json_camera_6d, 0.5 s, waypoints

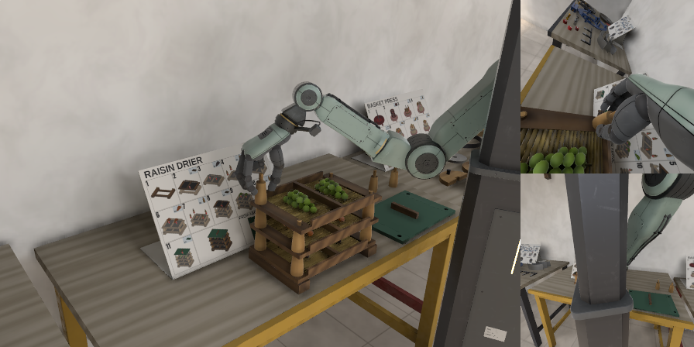R 2 34 1262, -1 91 41, -97 10 -24, 33, tips 19 28 148, 31 78 149, 8 82 150, -13 51 69. Base. Camera 782, 1 -91 -41
{"arm": {"position": [0.002, 0.034, 1.262], "rotation": [0.253, 0.398, -0.882, -0.967, 0.095, -0.235], "gripper": 0.033, "thumb": [0.019, 0.028, 0.148], "index": [0.031, 0.078, 0.149], "middle": [0.008, 0.082, 0.150], "ring": [-0.013, 0.051, 0.069]}, "base": [0.000, 0.000, 0.000]}

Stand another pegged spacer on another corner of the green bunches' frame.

{"arm": {"position": [0.019, -0.051, 1.273], "rotation": [0.253, 0.398, -0.882, -0.967, 0.094, -0.235], "gripper": 0.038, "thumb": [0.019, 0.027, 0.148], "index": [0.031, 0.084, 0.149], "middle": [0.008, 0.085, 0.150], "ring": [-0.013, 0.049, 0.078]}, "base": [0.000, 0.000, 0.000]}
